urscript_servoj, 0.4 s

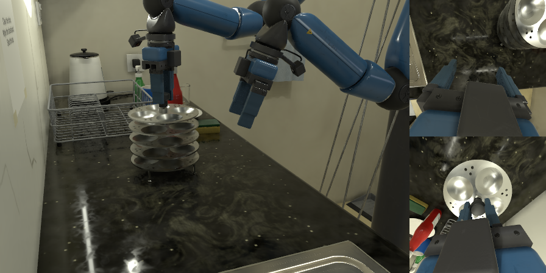R joints -21 48 56 0 -105 -119, 653 3 194, 0 0 -100, 64 77 0, 32. L joints -6 7 121 1 -108 -2, 508 170 184, 34 -5 -94, -14 -99 0, 94. Torso joints 802. Base. Camera 772 909 403, -23 -92 -32, -97 24 0
servoj([-0.3644, 0.8450, 0.9830, 0.0011, -1.8268, -2.0793]) # right
rq_move(167) # right
servoj([-0.0992, 0.1183, 2.1086, 0.0156, -1.8785, -0.0350]) # left
rq_move(0) # left
set_torso([0.802])
set_base([0.000, 0.000, 0.0000])

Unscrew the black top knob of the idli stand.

servoj([-0.3655, 0.8412, 0.9868, 0.0009, -1.8276, -2.8538]) # right
rq_move(183) # right
set_base([0.000, 0.000, 0.0005])
